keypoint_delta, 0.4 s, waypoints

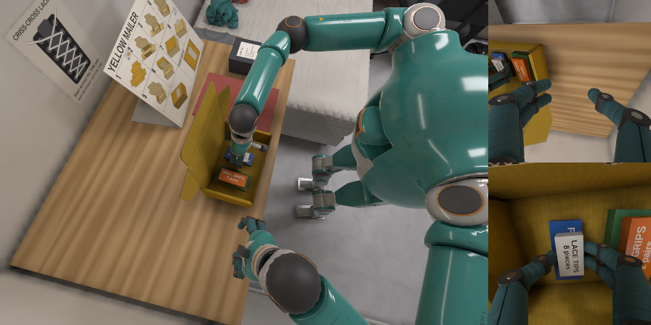R 20 705 286, 0 100 0, -30 0 -95, 32, tips 0 -23 146, 12 25 147, -12 26 147. L 21 550 3, -26 94 22, -31 13 -94, 50, tips 0 34 145, 12 -33 147, -12 -33 147. Base. Camera 741, 5 94 34, 100 -5 0

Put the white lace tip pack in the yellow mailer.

R500501500507501521494501482t500488500i500509500m500510500 L500500500t500500500i500500500m500500500 B500500500
